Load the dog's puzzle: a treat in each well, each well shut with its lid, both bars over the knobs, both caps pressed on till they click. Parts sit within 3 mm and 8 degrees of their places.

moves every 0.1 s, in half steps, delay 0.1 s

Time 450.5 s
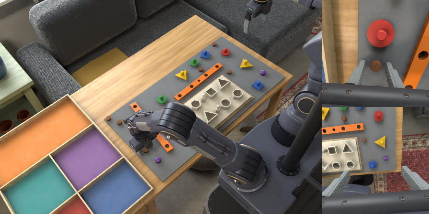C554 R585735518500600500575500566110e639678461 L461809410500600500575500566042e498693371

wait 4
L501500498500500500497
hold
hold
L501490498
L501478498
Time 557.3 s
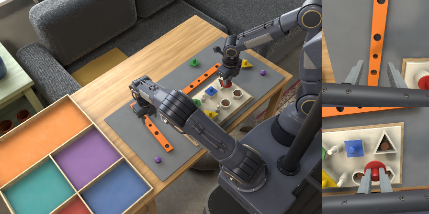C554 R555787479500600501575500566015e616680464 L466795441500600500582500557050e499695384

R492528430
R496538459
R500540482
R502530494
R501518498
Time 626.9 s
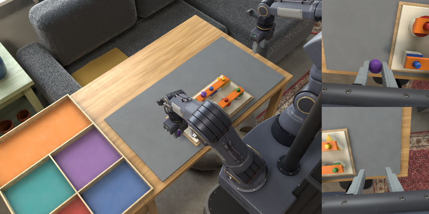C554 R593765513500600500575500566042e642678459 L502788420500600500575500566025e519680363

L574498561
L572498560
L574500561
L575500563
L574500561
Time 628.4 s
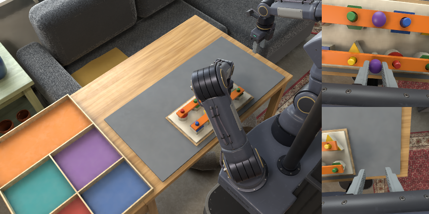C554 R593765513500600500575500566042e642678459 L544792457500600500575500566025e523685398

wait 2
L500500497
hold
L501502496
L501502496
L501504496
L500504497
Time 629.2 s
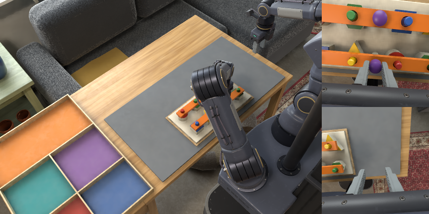C554 R593765513500600500575500566042e642678459 L544793456500600500575500566025e523685398

hold
L500502500
L501504498
L500504497
L500504497
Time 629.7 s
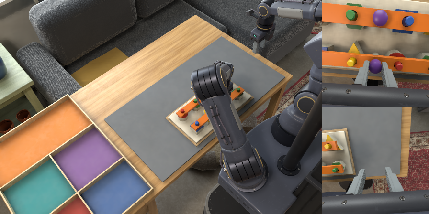C554 R593765513500600500575500566042e642678459 L544794456500600500575500566025e523685399

L500504497
L501504498
L501504498
L501504498
hold
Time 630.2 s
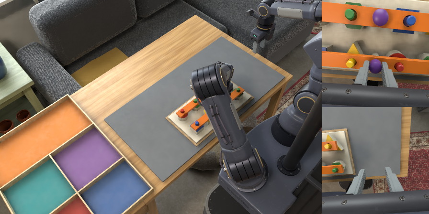C554 R593765513500600500575500566042e642678459 L544795456500600500575500566025e523686400

L500502497
L501502498
hold
L500498497
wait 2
L501500498
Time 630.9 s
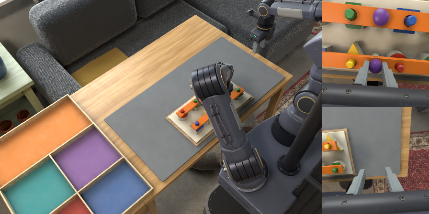C554 R593765513500600500575500566042e642678459 L544796456500600500575500566025e523686400

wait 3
L501502498
L501508498
L501512498
L500512497
L501512498
hold
hold
L501514498
hold
hold
L501512498
L501512498500500500500
hold
hold
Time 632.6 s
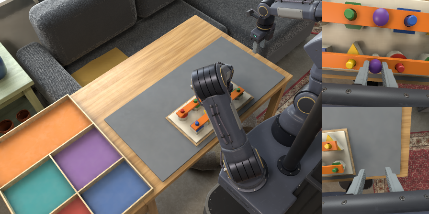C554 R593765513500600500575500566042e642678459 L544796456500600500575500566025e523686401

L501500498
L501504498
L501506498
hold
L501502498
hold
L501500498
hold
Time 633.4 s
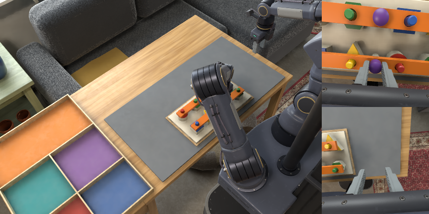C554 R593765513500600500575500566042e642678459 L544796456500600500575500566025e523686401

L501498498
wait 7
L501498498500500500517
hold
hold
hold
L500498497
hold
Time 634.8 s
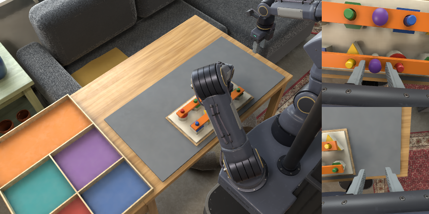C554 R593765513500600500575500566042e642678459 L544796456500600500575500566042e523686401

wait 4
L500492497
L500482497
L500466497
L498454496
L494440492
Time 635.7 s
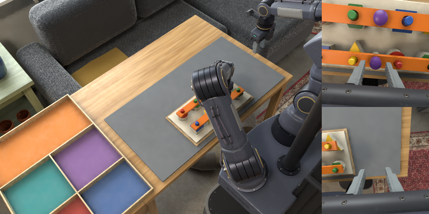C554 R593765513500600500575500566042e642678459 L544790456500600500575500566042e523684396

L483434483
L464438469
L446454453
L435470444
L433478440
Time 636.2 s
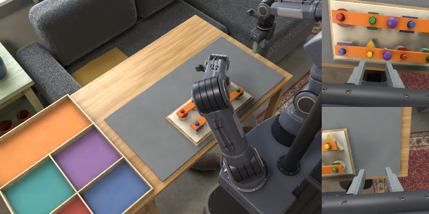C554 R593765513500600500575500566042e642678459 L535777449500600500575500566042e522680383

L432482441
L431482443
L431482443
L433484442
L435484441
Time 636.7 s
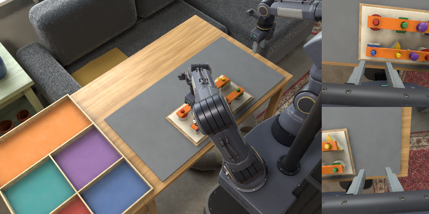C554 R593765513500600500575500566042e642678459 L518773434500600501575500566042e523678366

L432482438
L432484438
L429484438
L429484438
L429484438
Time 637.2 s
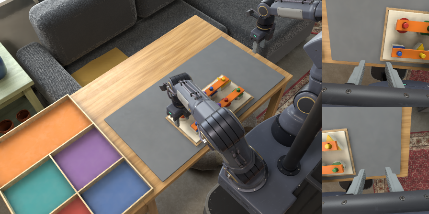C554 R593765513500600500575500566042e642678459 L500769418500600500575500566042e527678353

L437486445
L444486452
L456488462
L465492470
L480494480
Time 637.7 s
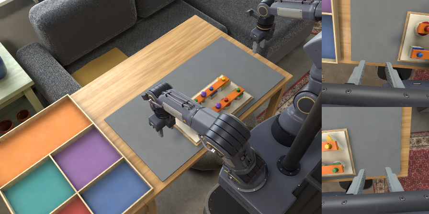C554 R593765513500600500575500566042e642678459 L485765406500600500575500566042e530678349

L491496489
L498498496
hold
hold
hold
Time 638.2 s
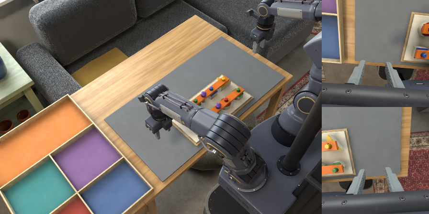C554 R593765513500600500575500566042e642678459 L483765404500600500575500566042e530678348

hold
hold
hold
hold
hold
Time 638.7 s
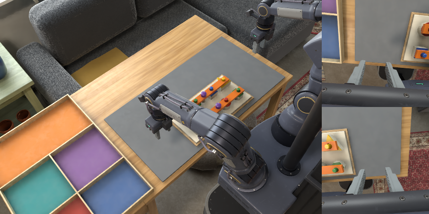C554 R593765513500600500575500566042e642678459 L483765405500600500575500566042e530678349

done
